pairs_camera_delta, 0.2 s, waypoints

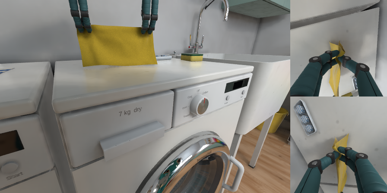R 4 -224 432, -7 78 62, 23 62 -75, 0, tips 0 -7 146, 12 5 147, -12 6 147. L -180 -210 393, -8 78 62, -22 -62 75, 0, tips 0 7 146, 12 -6 147, -12 -6 147. Camera 64, 0 -93 -35

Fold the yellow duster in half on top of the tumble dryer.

R: position x=+0 y=+4 z=-9 rotation rx=+6.5 ry=-0.5 rz=+1.4 thumb thumb_x=+0 thumb_y=+10 thumb_z=-5 index index_x=+0 index_y=-6 index_z=-3 middle middle_x=+0 middle_y=-7 middle_z=-3 | L: position x=+0 y=+4 z=-9 rotation rx=+6.5 ry=-0.5 rz=+1.4 thumb thumb_x=+0 thumb_y=-9 thumb_z=-4 index index_x=+0 index_y=+7 index_z=-3 middle middle_x=+0 middle_y=+7 middle_z=-3
